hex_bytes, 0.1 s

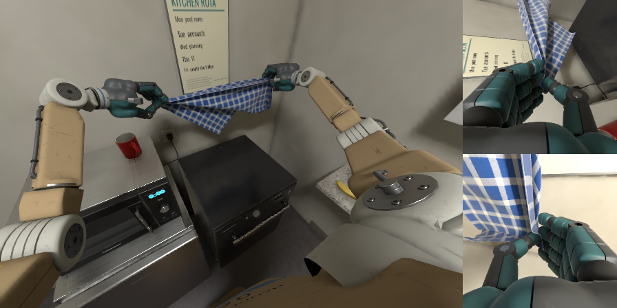R 218 257 906, -38 22 90, -8 -97 21, 0, tips 0 -13 181, 43 7 184, 14 7 184, -14 7 184, -43 7 184. L -299 253 602, 41 36 84, -5 93 -37, 0, tips 0 18 181, 43 -3 183, 14 -3 183, -14 -3 183, -43 -3 182. Head -32 41. Camera 794, 0 67 74, 100 0 0

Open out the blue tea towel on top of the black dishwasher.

800800800800800800FFF800800800800800800800800800800800800800800800800800800800800800FF8800800800800800800800800800800800800800800800800800
